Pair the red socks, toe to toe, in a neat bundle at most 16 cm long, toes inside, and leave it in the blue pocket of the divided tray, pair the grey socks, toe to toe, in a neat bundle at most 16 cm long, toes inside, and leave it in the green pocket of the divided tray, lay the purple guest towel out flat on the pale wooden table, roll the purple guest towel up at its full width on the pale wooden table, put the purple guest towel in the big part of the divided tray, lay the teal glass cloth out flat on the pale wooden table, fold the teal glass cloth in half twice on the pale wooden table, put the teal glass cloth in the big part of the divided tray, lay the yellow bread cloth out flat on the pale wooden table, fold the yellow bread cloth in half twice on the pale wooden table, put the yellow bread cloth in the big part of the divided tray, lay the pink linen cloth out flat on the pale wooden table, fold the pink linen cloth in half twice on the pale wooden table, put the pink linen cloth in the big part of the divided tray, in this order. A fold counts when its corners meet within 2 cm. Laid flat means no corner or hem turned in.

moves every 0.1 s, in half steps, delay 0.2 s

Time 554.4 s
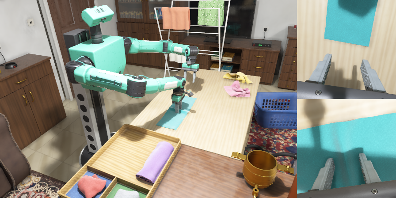C530 R533716578500600500452500412045e469633516 L559688628492598485413500548054e526650720

R496506499500500500495
hold
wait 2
R496504499500500500495
hold
R498506498
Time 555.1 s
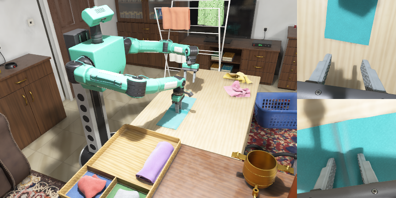C530 R533716578501600500452500412036e469633516 L559688628492598485413500548054e526650720

hold
R496504499500500502495
hold
R498506500500500500500
hold
R496506499500500500495
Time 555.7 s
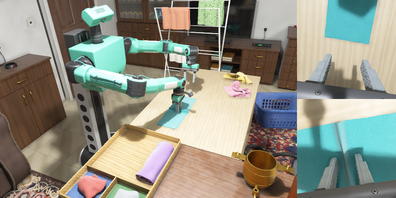C530 R533716578500600500452500412031e469633516 L559688628492598485413500548054e526650720

hold
R496504499
hold
R496506499500500500495
hold
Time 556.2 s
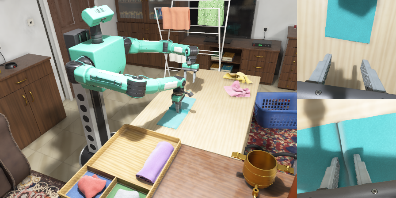C530 R533716578500600500452500412027e469633516 L559688628492598485413500548054e526650720

hold
hold
R498504498500500500495
hold
R498506500
hold
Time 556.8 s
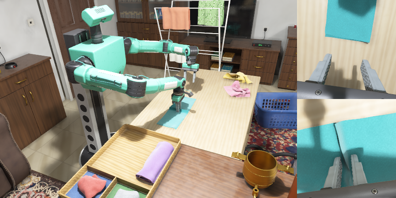C530 R533716578500600500452500412018e469633516 L559688628492598485413500548054e526650720

R496506499500500500494
hold
R496504499
hold
R496506499500500500497
R496506499500500500505
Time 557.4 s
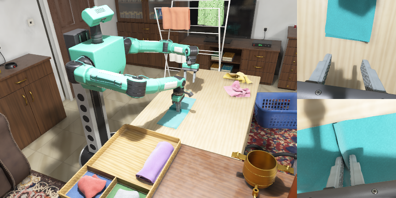C530 R533716578500600500452500412012e469633516 L559688628492598485413500548054e526650720

R498504498500500500514
R498506500
R496506501500500500490
R496504499500500500490
R498506498500500500493
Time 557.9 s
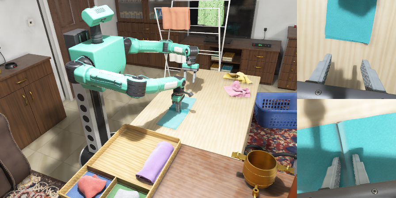C530 R533716578501600500452500412014e469633516 L559688628492598485413500548054e526650720

hold
R496504499500500500497
hold
R496506499
hold
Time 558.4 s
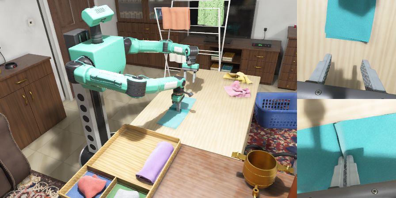C530 R533716578501600500452500412003e469633516 L559688628492598485413500548054e526650720

hold
hold
hold
hold
hold
R496504499
hold
R496506499
hold
hold
hold
hold
hold
hold
hold
hold
hold
R496504499
hold
R496506499
hold
hold
hold
hold
hold
hold
hold
hold
hold
R496504499
hold
R496506499
hold
hold
hold
hold
hold
hold
hold
hold
hold
hold
R496504499
hold
R496506499
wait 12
R498498498
R498496498
R496490499
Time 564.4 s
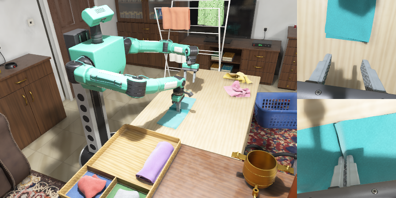C530 R533716578501600500452500412002e469633516 L559688628492598485413500548054e526650720

R494484499
R496478499
R496478499500500502500
R498478498
R498480498
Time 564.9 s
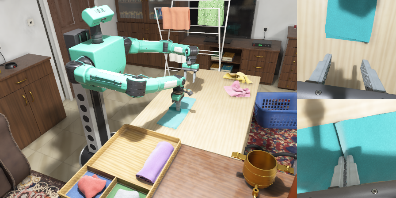C530 R532713578500600500452500412002e469631515 L559688628492598485413500548054e526650720

R498482498
R498486498
hold
hold
hold
